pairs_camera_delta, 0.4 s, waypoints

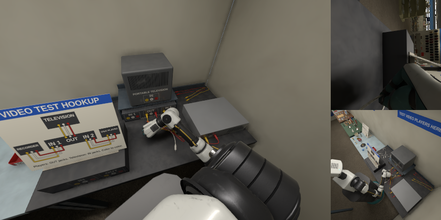R -122 144 695, -52 24 82, -61 57 -55, 0, tips 15 41 125, 17 48 125, 7 45 62, -11 43 56, -22 42 51. Base. Head -38 45. Camera 668, 1 -69 -73

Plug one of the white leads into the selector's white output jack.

position x=+15 y=+29 z=-5 rotation rx=+0.0 ry=+10.2 rz=+11.3 thumb thumb_x=+2 thumb_y=+19 thumb_z=-8 index index_x=+4 index_y=-17 index_z=-8 middle middle_x=+0 middle_y=+0 middle_z=+0 ring ring_x=+0 ring_y=+0 ring_z=+0 little little_x=+1 little_y=-1 little_z=+0 | base forward=+0 left=+0 turn_left=+0.0
